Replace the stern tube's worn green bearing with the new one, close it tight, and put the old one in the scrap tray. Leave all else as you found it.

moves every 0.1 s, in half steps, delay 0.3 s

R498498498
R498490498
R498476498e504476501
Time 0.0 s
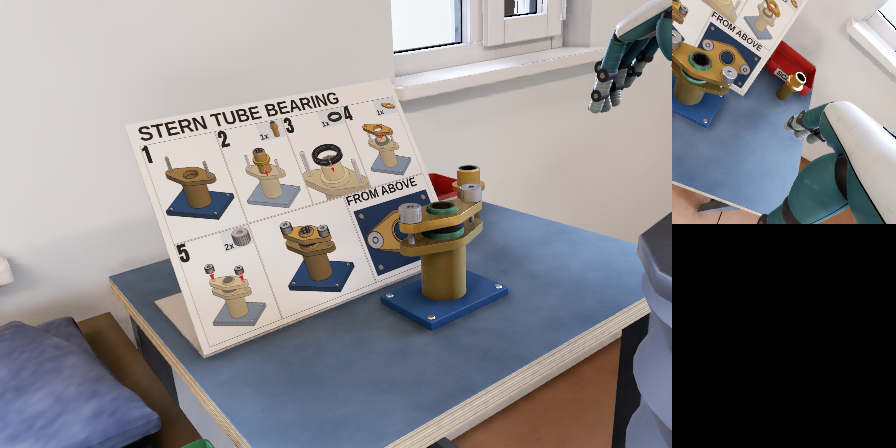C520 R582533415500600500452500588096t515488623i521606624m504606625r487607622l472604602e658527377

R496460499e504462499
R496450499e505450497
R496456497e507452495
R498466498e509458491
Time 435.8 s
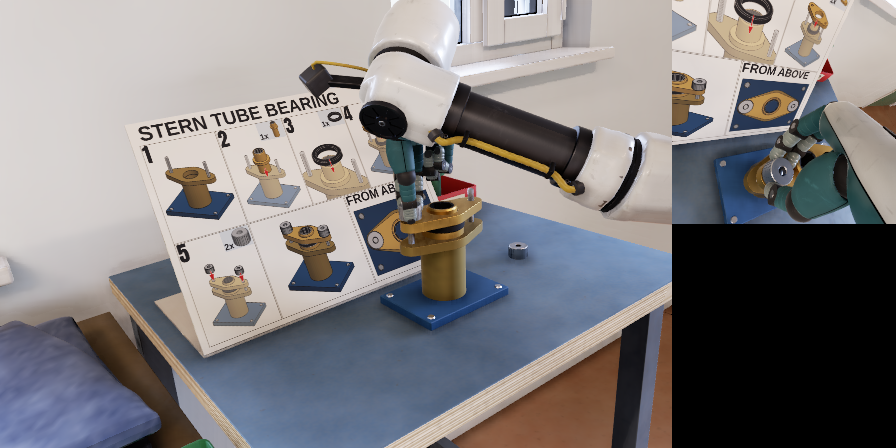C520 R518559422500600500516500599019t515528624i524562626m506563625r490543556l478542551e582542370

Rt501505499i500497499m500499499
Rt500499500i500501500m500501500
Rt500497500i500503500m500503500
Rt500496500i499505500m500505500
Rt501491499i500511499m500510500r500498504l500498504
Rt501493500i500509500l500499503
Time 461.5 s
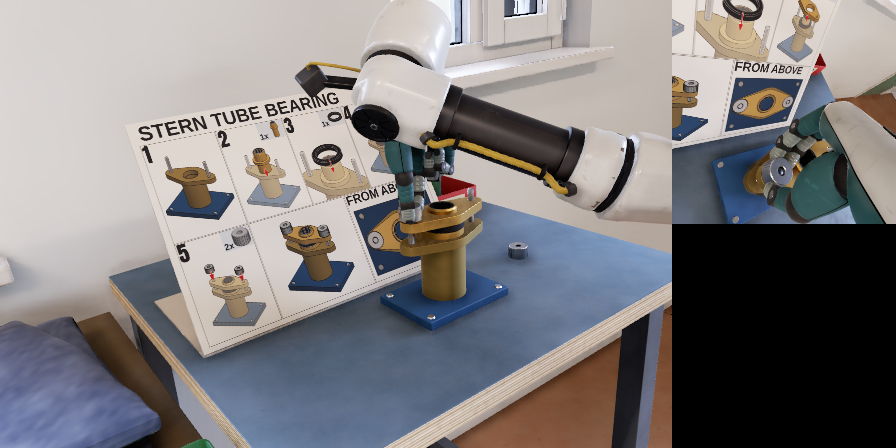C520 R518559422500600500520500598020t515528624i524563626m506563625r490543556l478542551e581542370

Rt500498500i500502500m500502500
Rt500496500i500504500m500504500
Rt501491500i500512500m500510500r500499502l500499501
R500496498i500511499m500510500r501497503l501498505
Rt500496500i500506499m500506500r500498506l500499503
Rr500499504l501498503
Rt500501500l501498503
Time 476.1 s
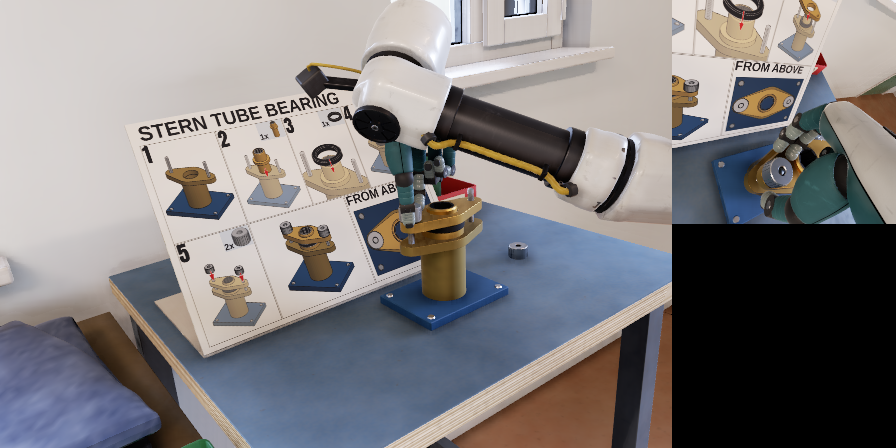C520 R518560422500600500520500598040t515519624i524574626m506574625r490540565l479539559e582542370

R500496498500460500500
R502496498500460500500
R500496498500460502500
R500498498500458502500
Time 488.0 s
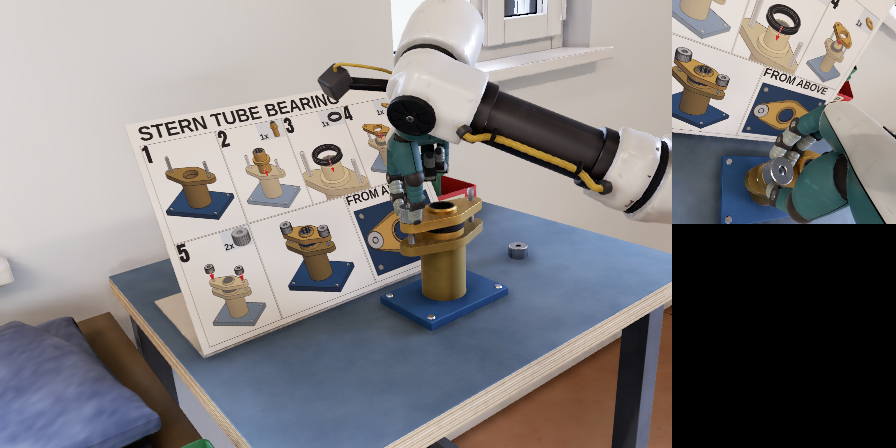C520 R518560422500600500494500600019t513529624i524563625m507564625r490543556l478542551e589544371

R502496498500522500500
Rt510517495m499492497
hold
hold
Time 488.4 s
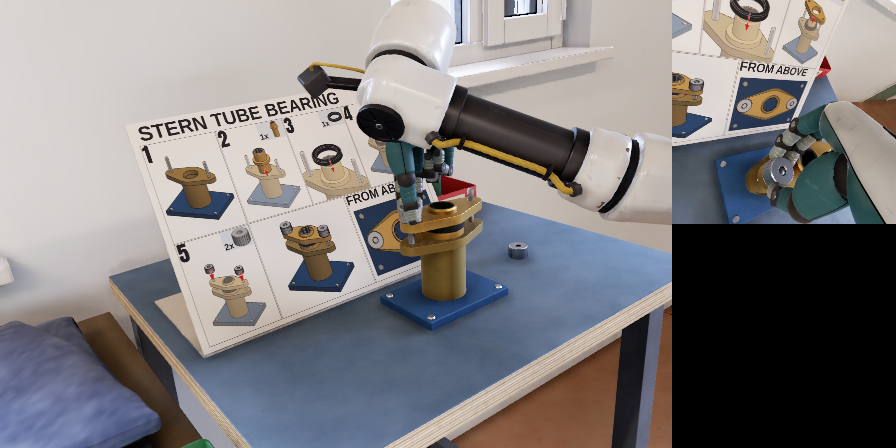C520 R518560422499600500518500598019t512529624i524562625m507564625r490543556l478542551e582542370

Rt505509498i499496499m500497499
Rt499500500i500499500m501500500
Rt500498500i500502500m500503500
Rt500496500i500504500m500504500
Rt502491500i500510500m500510500r500499502l500499501
Rt503492500i499509500r500497503l501497503
Rt502495500r500499505l501498505
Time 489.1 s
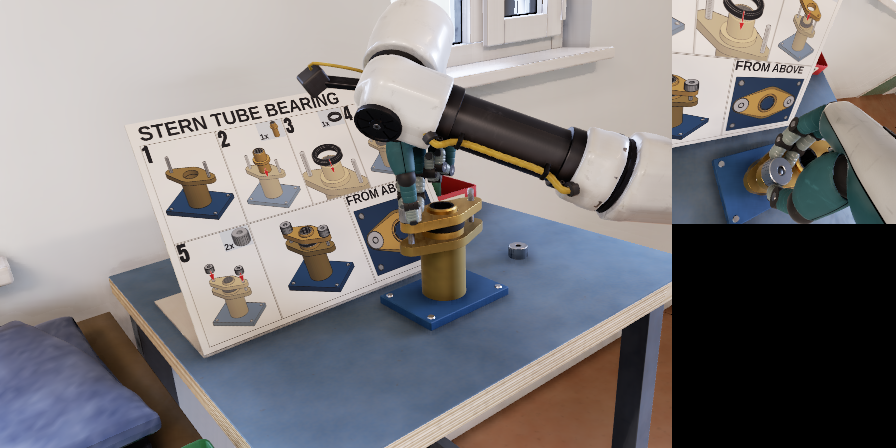C520 R518559422499600500519500598022t511527624i525564625m507565625r490543556l478542551e582542370

Rt501499500r500499503
Rr500500502l500500502
Rt501501500r500500502l500500502
Rr500500502
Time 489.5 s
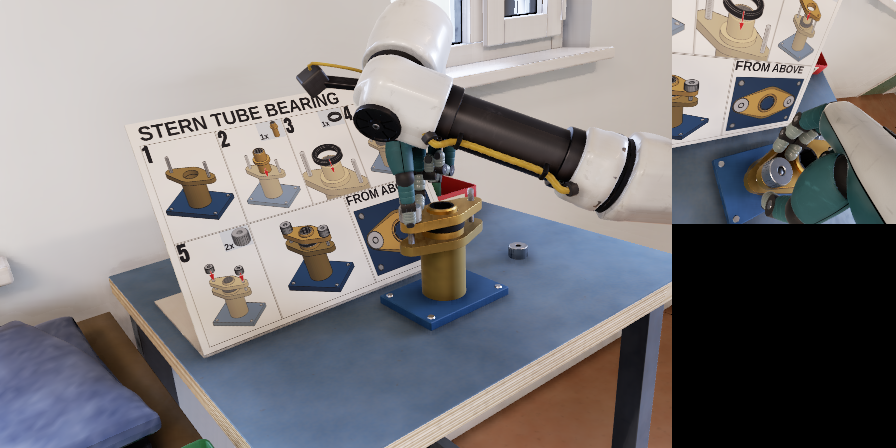C520 R518559422499600500520500598040t514519624i524574625m507574625r490541559l479539554e582542370

Rr500500502l500500502
Rr500500502
Rr500500502l501500502
Rr500500502
R500488498
R500472498r500499501
R500458498
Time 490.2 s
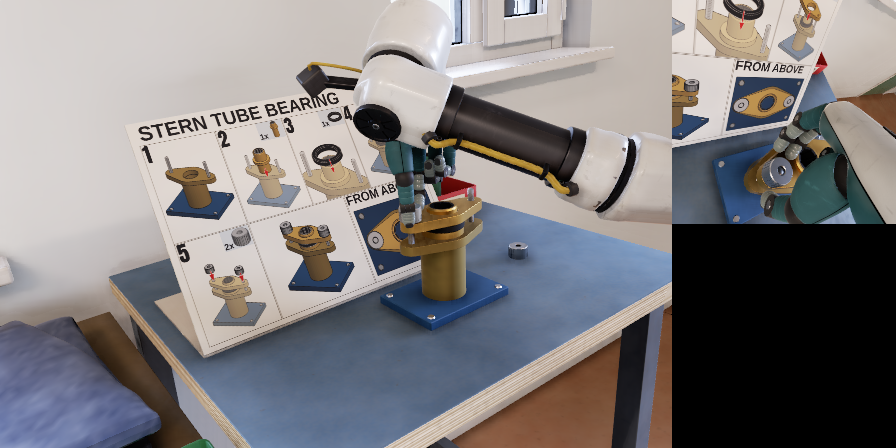C520 R518560422499600500520500598040t515519624i524574625m507574625r490541565l479539559e582542370

R500454498
R500464498
R500480498
hold
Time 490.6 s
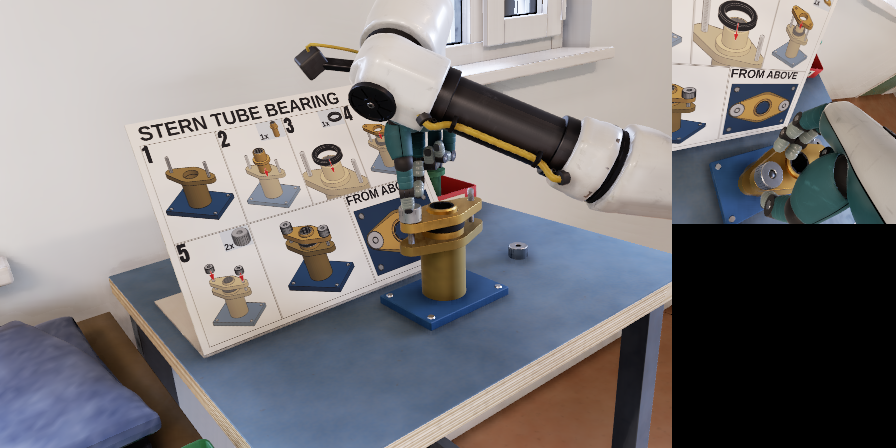C520 R518554422499600500520500598040t515519624i524574625m507574625r490540566l479539559e580541370

hold
B500500499
B500500489
B500500472
B500500458
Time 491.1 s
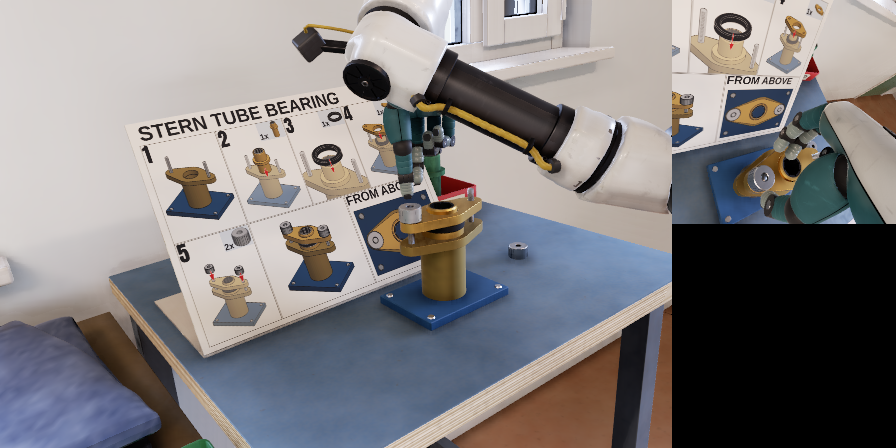C520 R518551422499600500520500598040t515519624i524574625m507574625r490540566l479539559e578540371

B500500457
B500500466
B500500483
hold
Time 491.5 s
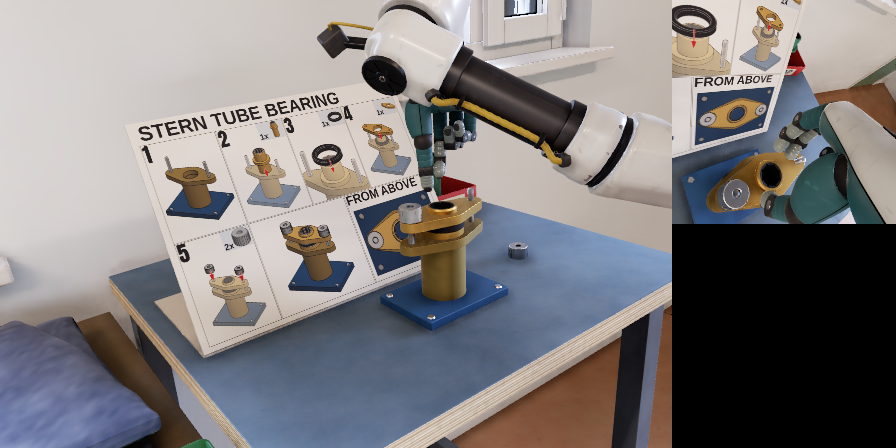C520 R527551429500600500528500596040t515519624i524574625m507574625r490540566l479539559e582540373

hold
R500498498500484500500 B500500500
R500496500500470500500
R502496500500462500500
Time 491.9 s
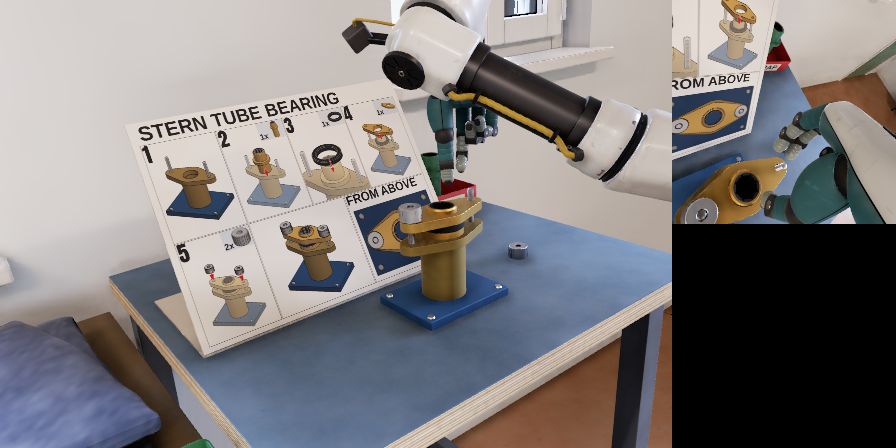C520 R532551432499600500532500595040t515519624i524574625m507574625r490540566l479539559e585540374

R502496500500462500500
R502498498500462500500
R500498498502462500500
R500498500502462500500
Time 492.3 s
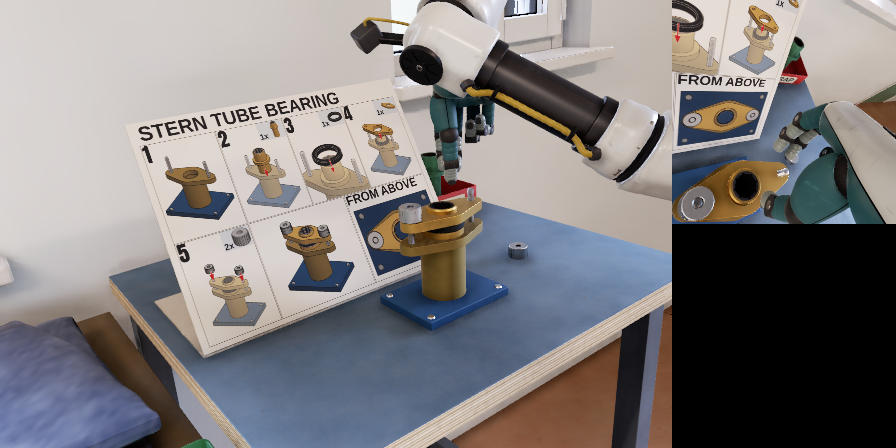C520 R532551433500600499512501599040t515519624i524574625m507574625r490540566l479539559e589541374

R500496500500462502500
R500496500500462502500
R500498500500462500500
R500498500500462500500
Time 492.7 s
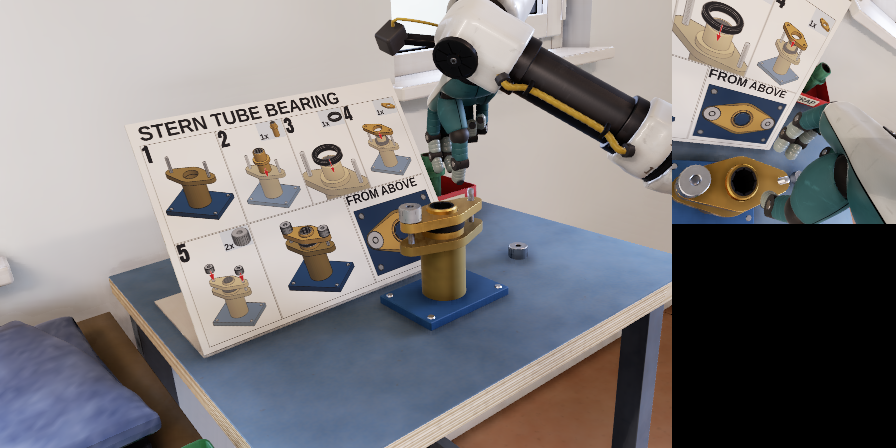C520 R532551433500600500488500599040t515519624i524574625m507574625r490540566l479539559e596543375

R500498500500462500500
R500496500500462500500
R500496500500462500500
R500498500500462502500
